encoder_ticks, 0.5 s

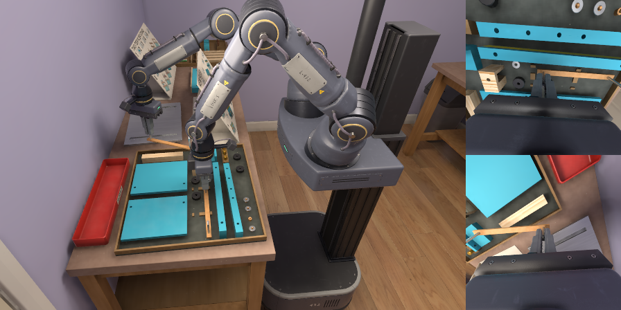R joints -13 70 -6 47 -15 67 -50, 651 -95 107, 1 0 -100, 91 -41 0, 5. L joints -16 50 -15 105 -18 30 24, 455 148 52, 0 0 -100, -3 100 0, 5. Torso joints 587. Base. Camera 430 837 713, -7 -78 -62, -100 9 0
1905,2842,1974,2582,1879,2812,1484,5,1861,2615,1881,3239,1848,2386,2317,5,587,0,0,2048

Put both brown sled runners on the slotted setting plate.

1898,2814,1930,2626,1921,2793,1703,1,1847,2539,1923,3199,1835,2516,2232,0,587,0,0,2048
